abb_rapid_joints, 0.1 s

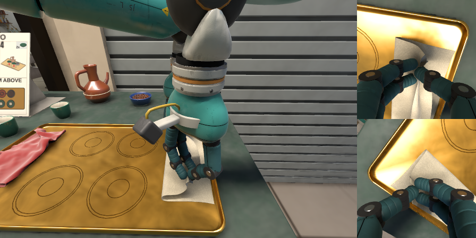R joints 95 37 -93 109 84 -69 49, 373 -20 58, 2 2 -100, 72 69 3, 0, tips 0 -6 143, 12 5 145, -12 6 145. L joints 88 20 -79 63 -96 81 -26, 517 -10 45, 0 2 -100, 7 -100 -2, 0, tips 0 6 143, 12 -7 145, -12 -6 145. Torso joints 480. Base. Head 0 30. Camera 199 0 260, 87 0 -50, 0 -100 0
T_ROB_R: MoveAbsJ [95.3,36.7,-92.9,108.5,84.1,-69.2,48.7], vmax, fine, tool0;
T_ROB_R: g_MoveTo 0.0;
T_ROB_R: Set_thumb [0.0,-5.6,143.0];
T_ROB_R: Set_index [11.5,5.5,144.8];
T_ROB_R: Set_middle [-11.5,5.7,145.0];
T_ROB_L: MoveAbsJ [88.3,20.1,-78.8,62.8,-95.9,81.0,-25.5], vmax, fine, tool0;
T_ROB_L: g_MoveTo 0.0;
T_ROB_L: Set_thumb [0.0,5.7,143.2];
T_ROB_L: Set_index [11.5,-6.5,145.2];
T_ROB_L: Set_middle [-11.5,-6.1,145.0];
Set_torso [480.4];
Set_base [0.0,0.0,0.0];
Set_head [0.0,29.9];

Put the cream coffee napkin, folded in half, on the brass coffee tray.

T_ROB_R: MoveAbsJ [94.1,37.3,-93.7,109.0,82.7,-68.5,48.7], vmax, fine, tool0;
T_ROB_R: Set_thumb [0.0,-1.0,140.6];
T_ROB_R: Set_index [11.5,2.3,143.4];
T_ROB_R: Set_middle [-11.5,0.8,143.0];
T_ROB_L: MoveAbsJ [88.1,18.1,-79.1,60.6,-96.3,80.3,-25.7], vmax, fine, tool0;
T_ROB_L: Set_thumb [0.0,0.9,141.1];
T_ROB_L: Set_index [11.5,-2.6,144.0];
T_ROB_L: Set_middle [-11.5,-2.8,144.0];
Set_base [-0.1,0.1,0.0];
Set_head [0.0,29.8];
